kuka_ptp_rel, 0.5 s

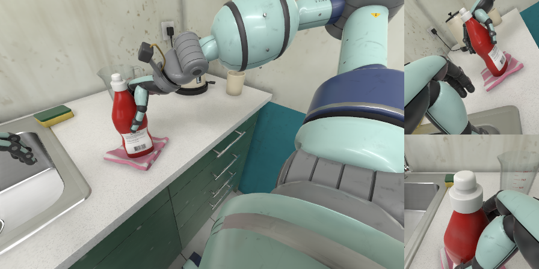R joints -16 119 23 136 76 -32 98, 464 -193 114, 9 57 -81, 99 -17 0, 63, tips 15 7 125, 21 85 126, 4 85 126, -13 83 122. L joints 100 50 -83 123 97 -46 8, 447 33 120, 9 -26 -96, -34 90 -27, 61, tips 15 -9 124, 21 -85 125, 4 -85 125, -12 -85 122. Torso joints 304. Camera 104 -64 348, 50 -58 -64, -75 -67 1

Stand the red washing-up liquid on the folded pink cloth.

R: GRIP(85.8)
R: SET_thumb({thumb_x 0.2, thumb_y -7.0, thumb_z 0.1})
R: SET_index({index_x 0.1, index_y 7.5, index_z 0.1})
R: SET_middle({middle_x -0.1, middle_y 10.5, middle_z 0.1})
R: SET_ring({ring_x 0.0, ring_y 10.5, ring_z 0.1})
L: GRIP(60.8)
